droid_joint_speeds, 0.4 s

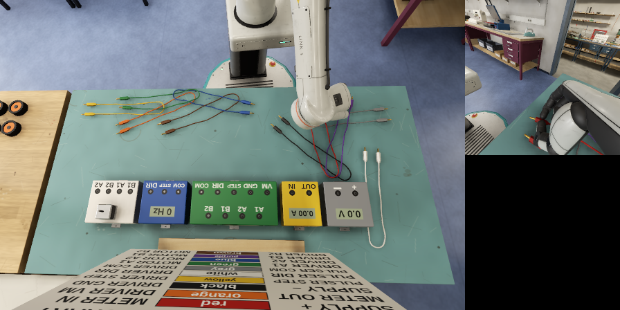R joints -8 35 99 -116 -92 103, 458 181 15, -42 -9 -90, -22 98 0, 0, tips 25 51 155, 26 77 157, 9 63 93, -14 60 83, -31 58 75. Torso joints 495. Base. Camera 896 -118 774, -32 -2 -95, 7 100 -5

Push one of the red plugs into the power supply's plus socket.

[0.00, -0.04, 0.00, 0.01, -0.04, 0.04, 1.00, 0.000, 0.000, 0.000, -0.002, 0.002, 0.003, 0.000, 0.000, 0.005, 0.000, -0.005, 0.008, 0.000, 0.000, 0.000, 0.000, 0.000, 0.000, 0.000]
